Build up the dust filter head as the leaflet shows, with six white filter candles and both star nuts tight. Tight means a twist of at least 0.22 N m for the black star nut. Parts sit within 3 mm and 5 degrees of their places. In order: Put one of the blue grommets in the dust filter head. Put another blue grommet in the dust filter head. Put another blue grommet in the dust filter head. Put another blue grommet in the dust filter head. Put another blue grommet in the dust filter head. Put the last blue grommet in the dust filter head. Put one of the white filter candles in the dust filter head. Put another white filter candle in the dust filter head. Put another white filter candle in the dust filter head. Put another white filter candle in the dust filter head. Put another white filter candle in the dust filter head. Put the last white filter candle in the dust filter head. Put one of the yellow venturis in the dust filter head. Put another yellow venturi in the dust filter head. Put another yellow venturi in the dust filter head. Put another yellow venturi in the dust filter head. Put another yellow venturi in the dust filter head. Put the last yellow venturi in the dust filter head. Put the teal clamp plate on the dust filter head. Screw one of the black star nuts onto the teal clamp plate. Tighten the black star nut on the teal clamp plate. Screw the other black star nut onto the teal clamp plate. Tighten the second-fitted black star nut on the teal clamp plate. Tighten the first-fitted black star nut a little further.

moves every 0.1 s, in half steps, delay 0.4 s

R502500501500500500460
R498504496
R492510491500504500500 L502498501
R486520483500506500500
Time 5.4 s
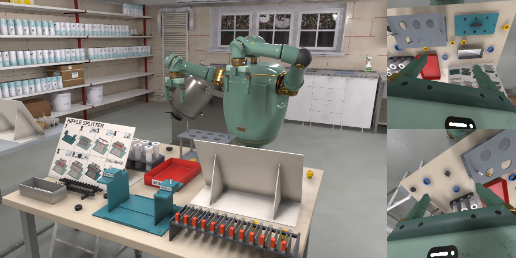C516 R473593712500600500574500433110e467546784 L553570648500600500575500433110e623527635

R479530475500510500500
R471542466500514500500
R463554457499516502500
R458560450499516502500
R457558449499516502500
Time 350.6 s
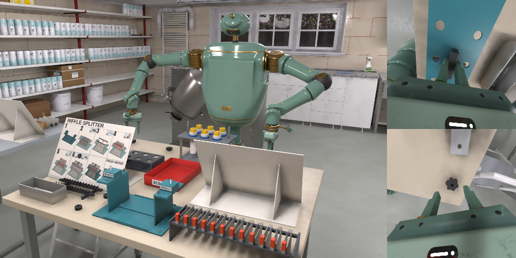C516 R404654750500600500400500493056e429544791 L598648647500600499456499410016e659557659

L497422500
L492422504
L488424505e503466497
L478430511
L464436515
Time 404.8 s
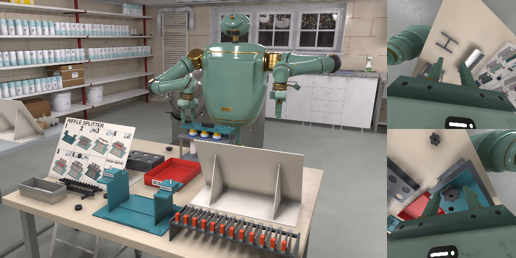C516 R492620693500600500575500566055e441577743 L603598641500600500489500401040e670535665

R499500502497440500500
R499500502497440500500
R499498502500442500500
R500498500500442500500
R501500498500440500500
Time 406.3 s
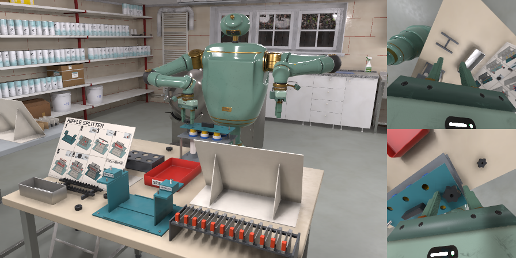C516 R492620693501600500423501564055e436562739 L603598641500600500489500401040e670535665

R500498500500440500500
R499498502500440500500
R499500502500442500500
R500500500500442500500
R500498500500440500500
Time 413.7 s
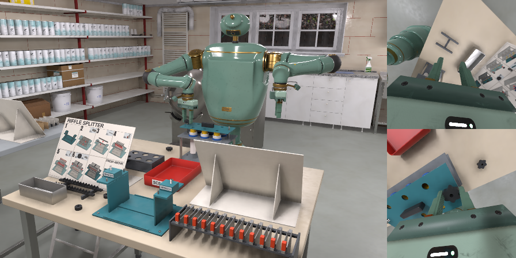C516 R492620693500600499429501570036e436562739 L603598640500600500489500401040e670535665

R500498500500576500500
R500498500500578497500
R500498500498578499500
R499498502500576500500
R499498502501576498500
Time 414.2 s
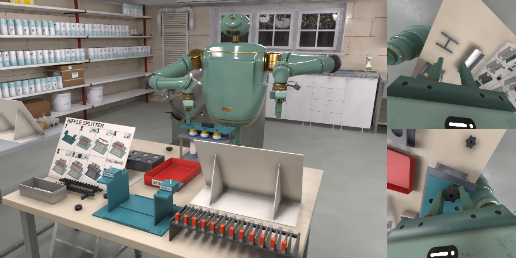C516 R492620693500600499494501600036e437568741 L603598641500600500489500401040e670535665

R500498500501578498500
R500500500500560500500
R500500500500528500500
hold
hold
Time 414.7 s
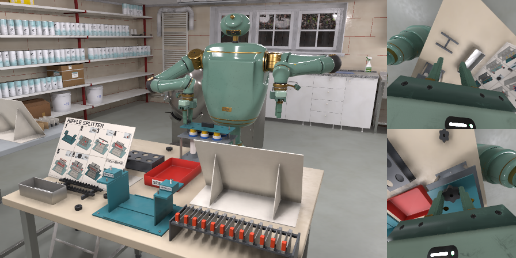C516 R492620693500600500564500577037e440575743 L603598640500600500489500401040e670535665

R500500500500500500519
hold
hold
hold
hold
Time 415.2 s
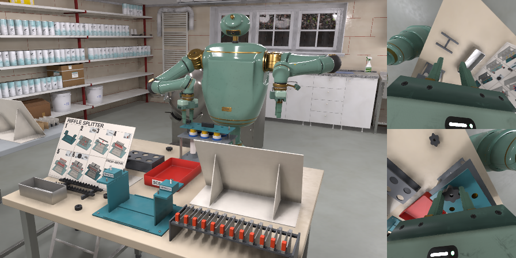C516 R492620693500600500578500562036e441577743 L603598641500600500489500401040e670535665

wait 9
R500498500500486500500
R500498500500462500500
R499500502500446500500
R500500503500440500500
R502498501500440500500
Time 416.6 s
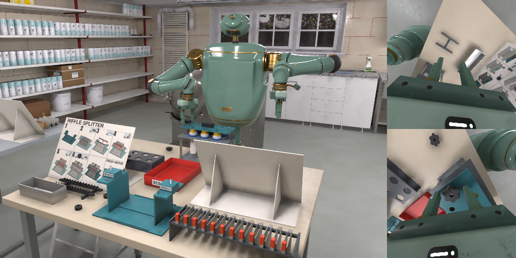C516 R492620693500600500577500564055e441577743 L603598641500600500489500401040e670535665

R500498500500440500500
R500500500500440500500
R500500500498440499500
R500498500497442500500
R502498501499442502500
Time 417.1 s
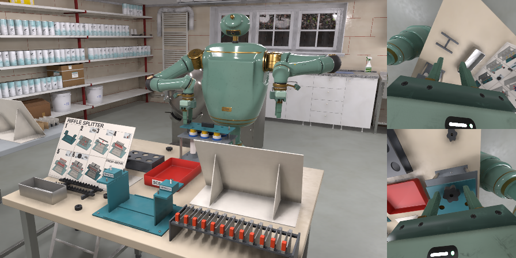C516 R492620693500600500535500594055e439573742 L603598641500600500489500401040e670535665

R502500501500440500500
R500500500500440500500
R499498502500440500500
R499498502500440500500
R500500500500442500500
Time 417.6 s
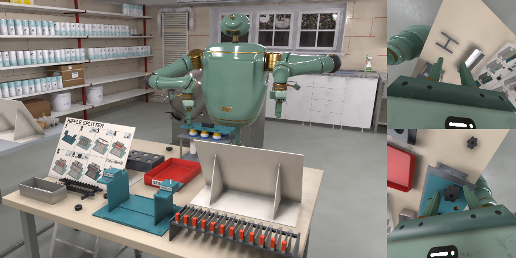C516 R492620693500600499477501597055e437568741 L603598641500600500489500401040e670535665

R500500500500442500500
R502498501500440500500
R502498501500440500500
R500498500498442499500
R499500502498442499500
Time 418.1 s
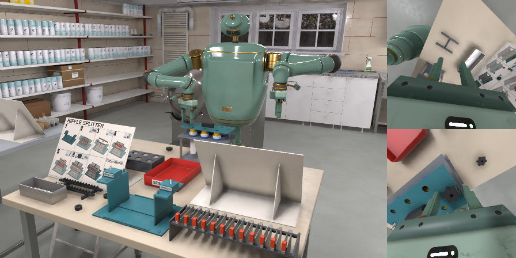C516 R492620693500600499431501573055e436563739 L603598641500600500489500401040e670535665

R499500502500440500500
R500498500500440500500
R502498501499440502500
R502500501499440502500
R500500500500442500500
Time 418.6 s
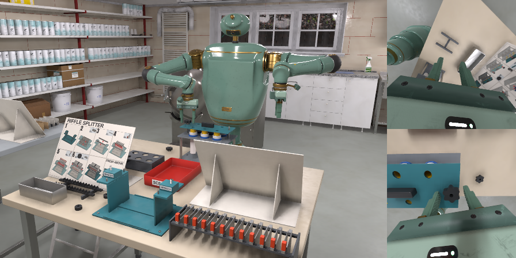C516 R492620693501600499402501518055e435558738 L603598641500600500489500401040e670535665

R500498500500442500500
R499498502500440500500
R500500500500454500500
R500500500500480500500
hold
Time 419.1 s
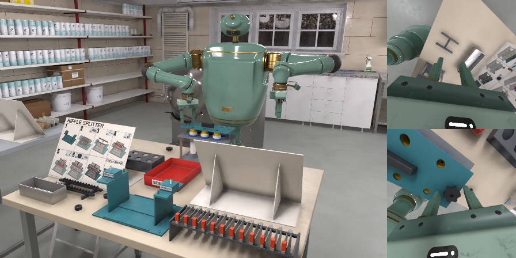C516 R492620693501600499408501461055e434554736 L603598641500600500489500401040e670535665

hold
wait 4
R500498500500500500497
hold
R502500501500500500497
hold
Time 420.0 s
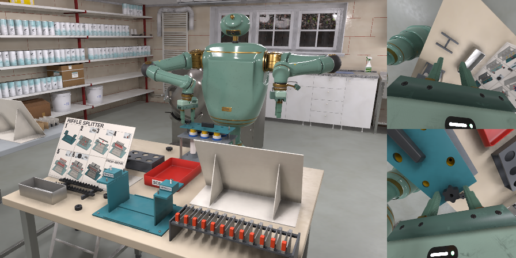C516 R492620693501600500422501438055e434551735 L603598641500600500489500401040e670535665

R500500500500500500497
hold
R500498500500500500497
hold
R500500503500500500497
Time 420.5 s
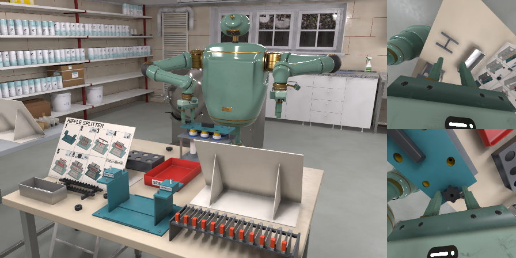C516 R492620693501600500422501438049e434551735 L603598641500600500489500401040e670535665

hold
R500500500500500500497
hold
R500498500500500500497
hold
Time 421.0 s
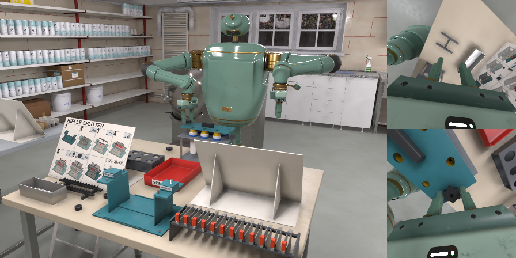C516 R492620693501600500422501438040e434551735 L603598641500600500489500401040e670535665

R500498500500500500497
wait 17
R500498500500518500500
R500498500500548500500
R500498500500570500500
R500498500500566500500
R500498500500544500500
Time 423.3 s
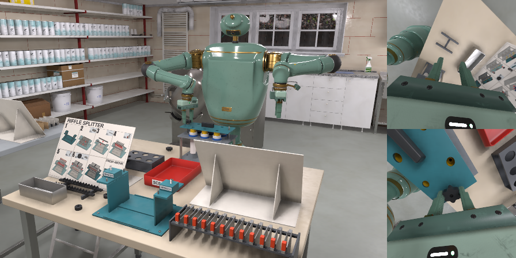C516 R492620693501600500422501438036e434551735 L603598641500600500489500401040e670535665

R500498500500530500500
R500498500500526500500
R500498500498524499500
R500498500498526499500
R502498501500526500500
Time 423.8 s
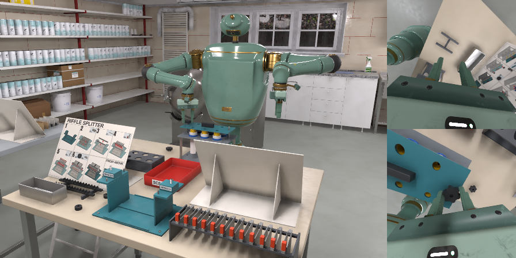C516 R492620693501600499402501481036e435555736 L603598641500600500489500401040e670535665

R502498501500524500500
R502498501501524498500
R502498501501526498500
R502498501500526500500
R500498500500526500500
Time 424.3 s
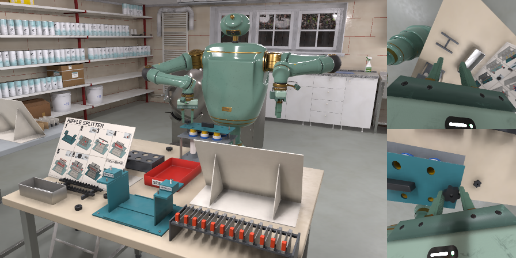C516 R492620693501600499400501509036e435557737 L603598641500600500489500401040e670535665

R500498500500526500500
R502498501500526500500
R502498501500526500500
R502498501500526500500
R500498503500524500500
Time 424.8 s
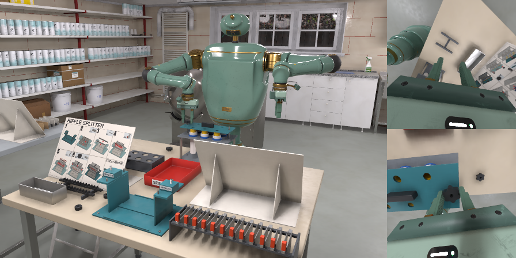C516 R492620693501600499406501533036e435559738 L603598640500600500489500401040e670535665

R499498502500524500500
R500498503501538498500
R500498500501560498500
R500498500500572500500
R500498500500576500500
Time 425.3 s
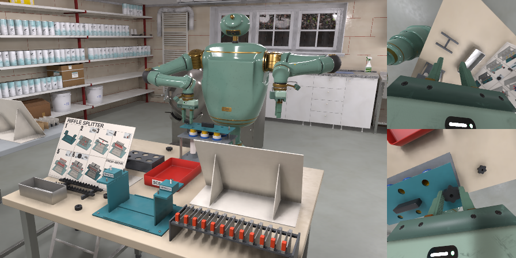C516 R492620693500600499417501555036e435561739 L603598640500600500489500401040e670535665

R500498500500576500500
R500498500500578500500
R502498501500578500500
R502498501500576500500
R502498501501576498500
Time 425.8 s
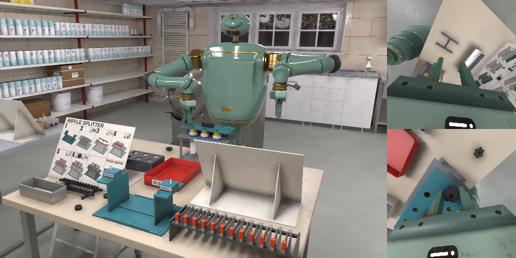C516 R492620693500600499459501591037e437566740 L603598641500600500489500401040e670535665

R502498501500576497500
R502498501500578500500
R502500501500578500500
R502500501500558500500
R500500500500526500500
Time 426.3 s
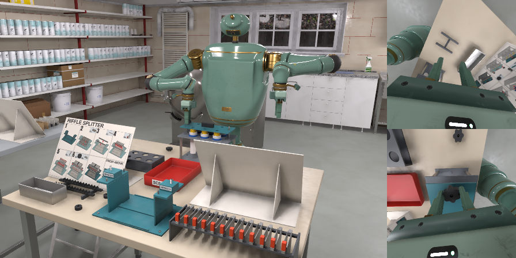C516 R492620693500600500532501595037e439572742 L603598640500600500489500401040e670535665

hold
hold
R500500500500500500519
hold
hold
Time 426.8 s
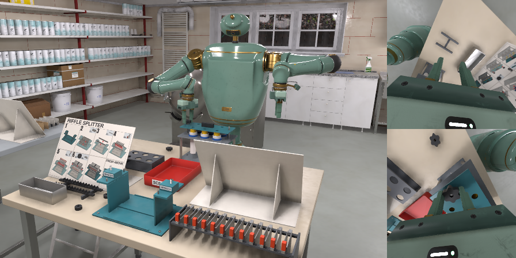C516 R492620693499600500578501562036e441577743 L603598641500600500489500401040e670535665

hold
hold
hold
hold
hold
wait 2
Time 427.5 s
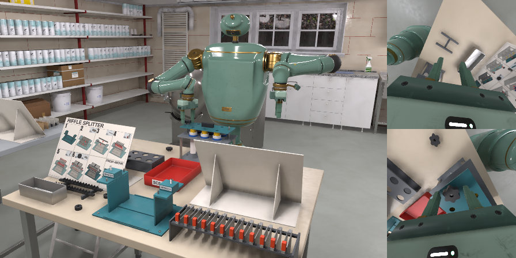C516 R492620693499600500578501562055e441577743 L603598641500600500489500401040e670535665

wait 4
R500498500500486500500
R500498500500462500500
R500500500500446500500
R502500501500440500500
R502500501500440500500
R499498502499440502500
R499498502500440500500
R500500500498440499500
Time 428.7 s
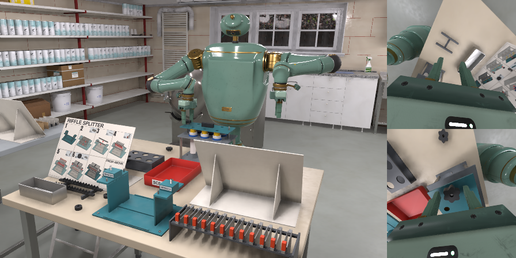C516 R492620693499600499556501583055e440575742 L603598641500600500489500401040e670535665

R501500498498440499500
R502498501500440500500
R500498500500442500500
R500500500500442500500
R500500500500440500500
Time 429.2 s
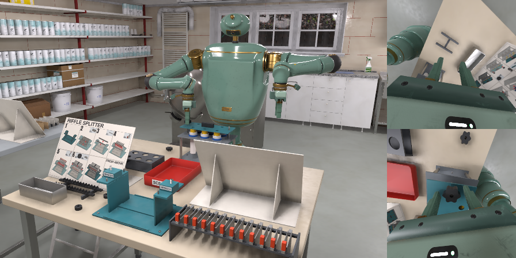C516 R492620693500600499500501600055e438570741 L603598641500600500489500401040e670535665

R499498502499440502500
R500498503499442502500
R502498501498442499500
R500500500500440500500
R499500502500440500500
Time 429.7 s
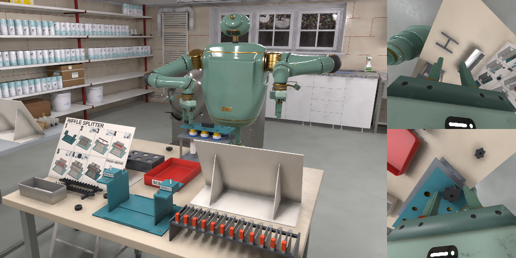C516 R492620693500600499445501584055e436565740 L603598641500600500489500401040e670535665

R500498500500440500500
R500498500500440500500
R500500500500442500500
R500500500500442500500
R502498501500440500500
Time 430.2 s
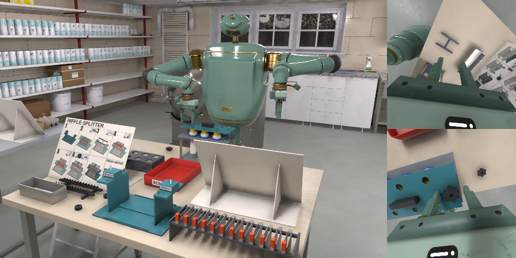C516 R492620693501600499408502540055e435560739 L603598641500600500489500401040e670535665

R502498501498440499500
R502500501500440500500
R502500501500440500500
R500498500500440500500
R499498502500456500500
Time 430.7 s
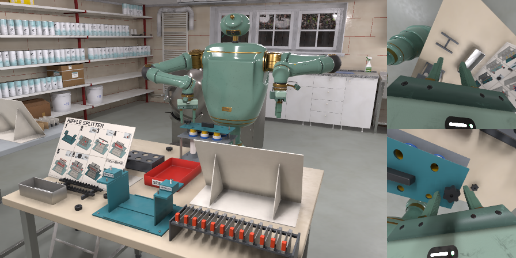C516 R492620693502600499402501483055e434555737 L603598641500600500489500401040e670535665

R499498502500480500500
hold
R500500500
hold
hold
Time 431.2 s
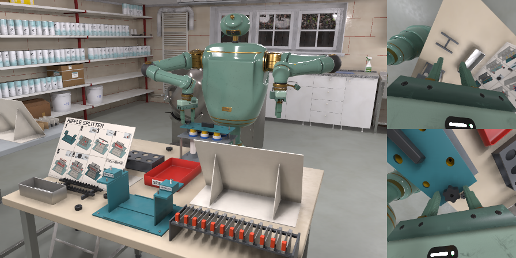C516 R492620693502600500421501438055e434551735 L603598640500600500489500401040e670535665

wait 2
R502500501500500500497
hold
R500500500500500500497
hold
R499498502500500500497
hold
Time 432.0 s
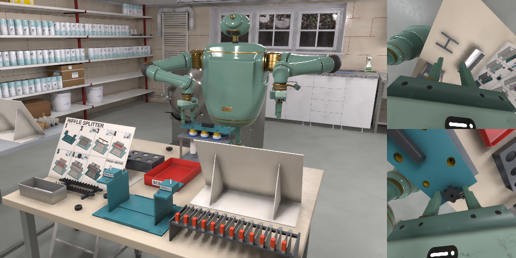C516 R492620693502600500422501438052e434551735 L603598641500600500489500401040e670535665

R500500500498500499497
hold
R502498501500500500497
hold
R500500500500500500497
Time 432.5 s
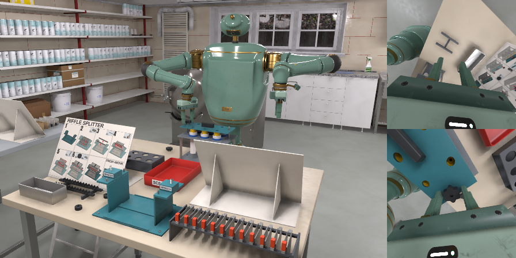C516 R492620693502600500422501438043e434551735 L603598641500600500489500401040e670535665

R499500502
R500500503500500500497
hold
R502500501500500500497
hold
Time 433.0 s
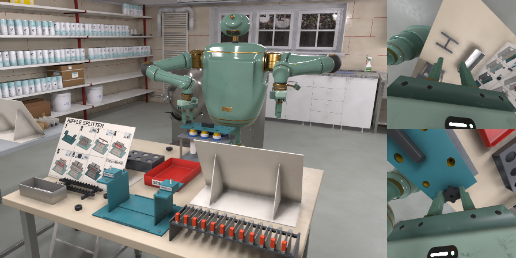C516 R492620693502600500422502438037e434551736 L603598640500600500489500401040e670535665

hold
hold
hold
R500498500
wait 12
R500498500500518500500
R500498500500550500500
R500498500500570500500
R500498500500564500500
R500498500500544500500
R500498500500532500500
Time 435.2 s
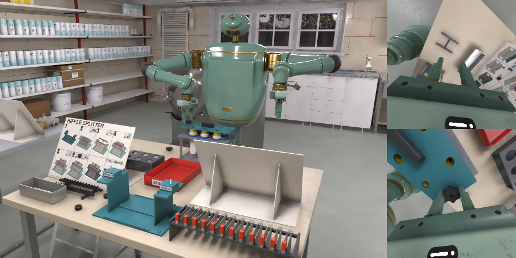C516 R492620693502600499418501442036e434552736 L603598641500600500489500401040e670535665

R500498500500526500500
R500498500500524500500
R500498500500526500500
R500498500500526500500
R500498500500526500500
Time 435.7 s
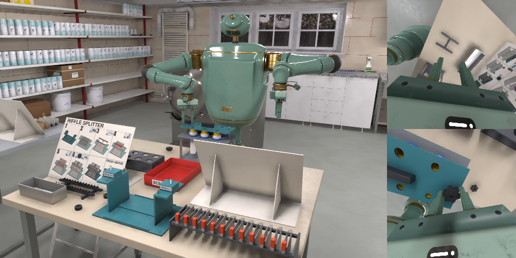C516 R492620693502600499401501486036e434556737 L603598641500600500489500401040e670535665

R500498500501526498500
R499498502501524498500
R499498502500524500500
R502498501500526500500
R502498501500526500500
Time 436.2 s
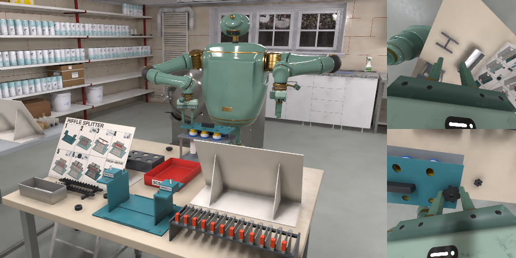C516 R492620693501600498401501514036e435558738 L603598641500600500489500401040e670535665

R502498501500526500500
R502498501500526500500
R500498503500524500500
R500498503500524500500
R502498501500526500500
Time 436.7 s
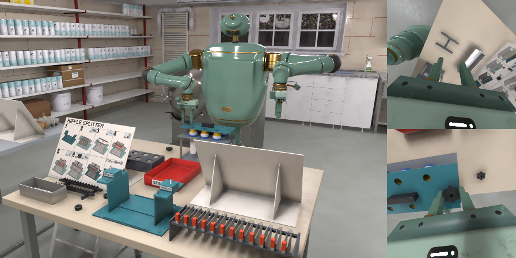C516 R492620693501600498407502538037e435560738 L603598641500600500489500401040e670535665

R502500501501538498500
R502500501501558498500
R499500502500572500500
R499500502500576500500
R502500501500578500500
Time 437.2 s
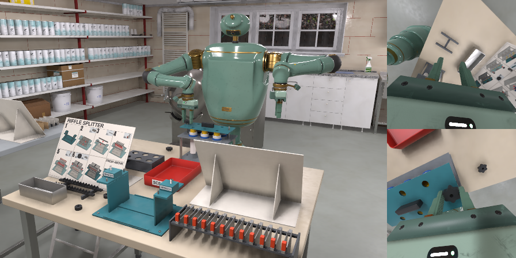C516 R492620693501600498419502559037e435562739 L603598640500600500489500401040e670535665

R502498501501578498500
R502498501501578498500
R499498502500578500500
R499498502500576500500
R499498502500576500500
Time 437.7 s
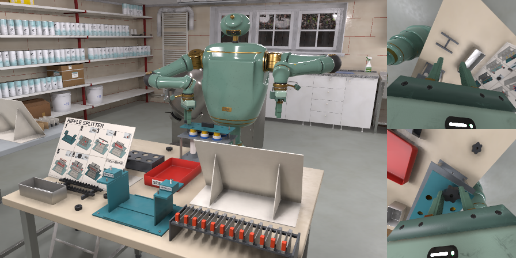C516 R492620693500600498473502596037e437567741 L603598641500600500489500401040e670535665

R500498500501578498500
R500498500501578498500
R500498500500558500500
R500498500500526500500
hold
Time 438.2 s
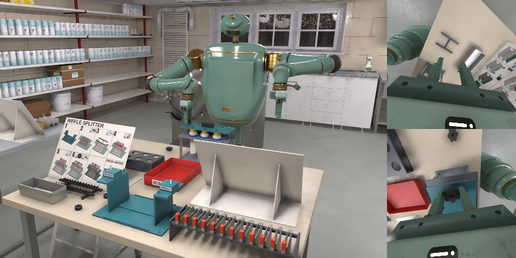C516 R492620693499600499546501589037e439573742 L603598640500600500489500401040e670535665

hold
R500500500500500500519
hold
hold
hold
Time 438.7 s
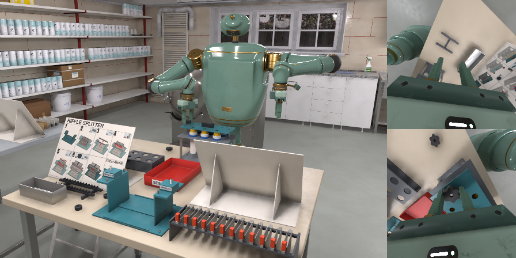C516 R492620693499600500578501562036e441577743 L603598641500600500489500401040e670535665

hold
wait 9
R500498500500486500500
R500498500500462500500
R499500502500446500500
R502500501500440500500
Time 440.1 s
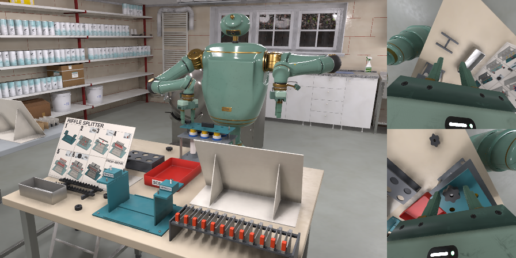C516 R492620693499600500578501562055e441577743 L603598641500600500489500401040e670535665

R502500501500440500500
R500498500499440502500
R500498500498440499500
R500498500498442499500
R500500500500440500500
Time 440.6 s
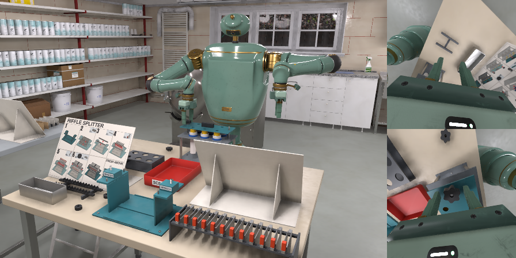C516 R492620693499600500551501586055e439573742 L603598641500600500489500401040e670535665

R500500500500440500500
R500498500500442500500
R499498502499442502500
R500500503499440502500
R502500501500440500500
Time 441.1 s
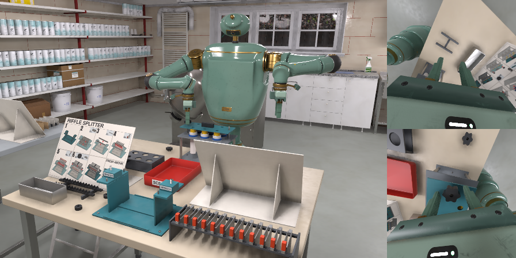C516 R492620693500600499494501600055e437568741 L603598641500600500489500401040e670535665

R500498500500440500500
R500498500500442500500
R500498500500442500500
R500500500500440500500
R502500501500440500500
